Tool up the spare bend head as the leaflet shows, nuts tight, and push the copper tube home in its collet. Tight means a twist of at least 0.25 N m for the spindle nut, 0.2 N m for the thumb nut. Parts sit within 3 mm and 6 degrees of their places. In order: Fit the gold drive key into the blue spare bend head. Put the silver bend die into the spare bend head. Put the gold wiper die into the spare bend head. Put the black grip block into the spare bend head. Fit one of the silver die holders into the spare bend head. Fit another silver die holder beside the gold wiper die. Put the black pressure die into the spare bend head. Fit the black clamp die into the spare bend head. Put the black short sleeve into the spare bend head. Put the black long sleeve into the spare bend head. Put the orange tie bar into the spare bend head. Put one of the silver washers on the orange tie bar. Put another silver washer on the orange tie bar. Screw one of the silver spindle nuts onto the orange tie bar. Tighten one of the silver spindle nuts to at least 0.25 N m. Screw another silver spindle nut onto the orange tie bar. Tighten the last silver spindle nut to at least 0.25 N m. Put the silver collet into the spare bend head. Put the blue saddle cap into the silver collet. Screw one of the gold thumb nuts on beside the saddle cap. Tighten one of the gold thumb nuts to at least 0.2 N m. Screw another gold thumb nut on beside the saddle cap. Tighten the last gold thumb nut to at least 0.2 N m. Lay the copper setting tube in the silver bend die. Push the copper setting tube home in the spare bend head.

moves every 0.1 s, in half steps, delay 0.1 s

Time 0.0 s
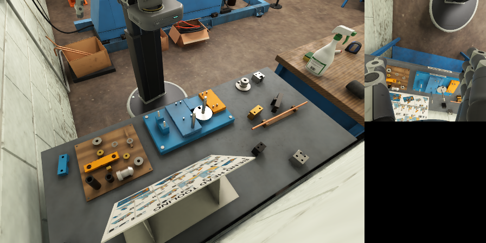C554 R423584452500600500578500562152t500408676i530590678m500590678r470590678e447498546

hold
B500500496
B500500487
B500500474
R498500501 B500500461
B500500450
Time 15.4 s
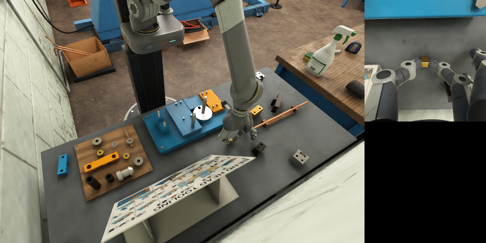C554 R559675354505599491591499541009t500482675i530595676m500515677r470595676e522544429

hold
hold
Rt500510497m500485494
Rt500502499m500497499
Rt500499500m500501500
R501500502500502500500t500498500m500502500
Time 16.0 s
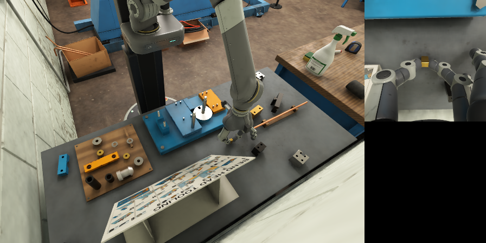C554 R559675354505599491591499541012t500480675i530595676m500516678r470595676e522544429

R499490503502510499500t500497500m500503500
R498478501502520499500t500494500i500505497m500507500r500505497
R500466500504532498500t500492500i500516491m500508500r500516491
R500462500505544497500t500495500i500520488r500517491
R499458498505554497500i500519488r500516490
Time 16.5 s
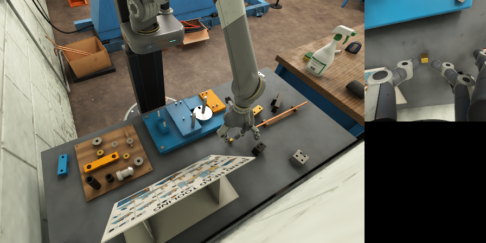C554 R559669355505600492598497517028t500473676i530608669m500524678r470608669e522541432

R499456498506560499500i500515490r500514490
R500456500506562499500i500510493r500512491
R502458499506562499500i500506495e516500521
R499466498506564499500r500504497e519506519
R500476500507564501500
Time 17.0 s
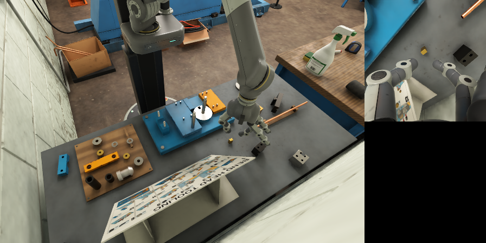C554 R559657355503600496590496457029t500473676i530623659m500526678r470624657e526540438

R500490500505560502500i500503497
R500502500504558500500r500501499
R499512498504552500500
R499522498503542501500r500502498
R500526500503532501500
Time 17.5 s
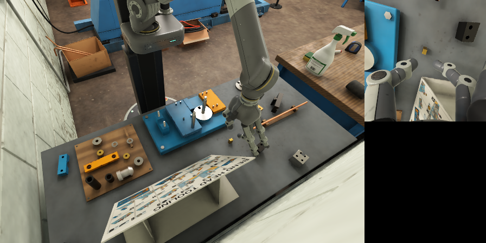C554 R559658355501600499556499417029t500473676i530622659m500526678r470623658e530545439

R500522500503524501500
R499512498500512500500
hold
R500500500500500500500r500503497
hold
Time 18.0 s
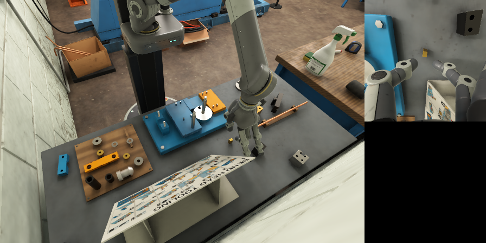C554 R559662355500600500546500411029t500473676i530622659m500526678r470623659e532548438

R500500500
R500502500t500503500i500503497m500497500r500502498
R500514500500504500500t500504499i500502498m500494498r500501499
R500528500500508500500t500502500i500503497m500497500r500502498
R500538500500508500500t500504499i500502498m500493498r500502498
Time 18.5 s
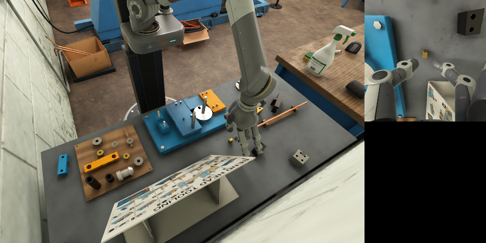C554 R559665355500600500544500410023t500475675i530621660m500521677r470621660e533550438

R500540500500506500500t500499501i500504497m500502501r500503497e514528497
R500534500500504500500t500500501i500505496m500502501r500505496
R501528502t500499501i500503497
R498522501i500501499r500503497
R497516499i500501499
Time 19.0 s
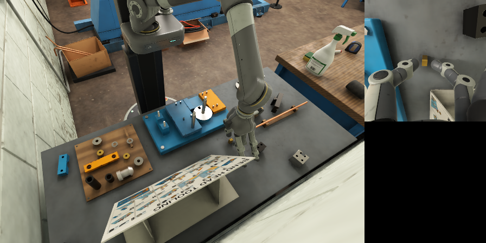C554 R559674355500600501541501409024t500475676i530622659m500522678r470624657e535556437

R500508500i500503497
R500502500
hold
hold
R500500500t500505500i500502498m500496500
Rm500495500
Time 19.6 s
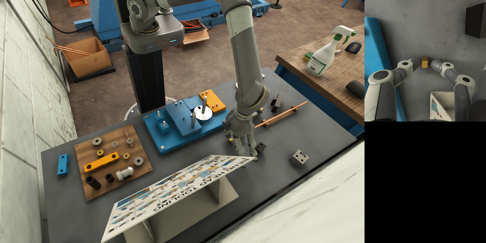C554 R559675355500600500541500409022t500476676i530622659m500522678r470624657e535556436

Rt500505500m500495500
R500500500t500505500i500503497m500495500
Rt500505500m500495500
R500498500t500505500m500495500
R500484500500496500500t500501500m500499500
